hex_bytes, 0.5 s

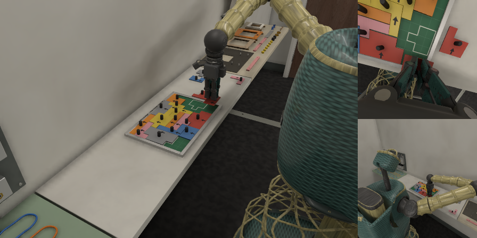R 142 582 1027, 1 100 1, 48 -1 88, 12. Camera 657, 0 57 82, 100 -1 0

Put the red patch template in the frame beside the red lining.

80E79D852800800800F07
